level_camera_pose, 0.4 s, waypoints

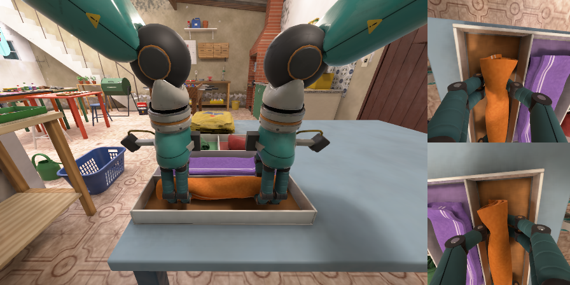R 100 217 249, 0 99 15, -1 15 -99, 15, tips 0 -16 144, 12 16 146, -12 16 146. L -64 216 249, 0 99 15, 0 -15 99, 12, tips 0 15 145, 12 -14 146, -12 -14 146. Base. Head 0 24. Camera 251, 0 41 91, 100 0 0
R525554312500599515499515401015t500500500i500500500m500500500 L484554312500599515500485599012t500500500i500500500m500500500 B500500500 E500500

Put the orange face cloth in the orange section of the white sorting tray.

R525554312500599514499514401012t500500501i500500499m500499500 L484554312500599514501486599010t500499500i500499500m500499500
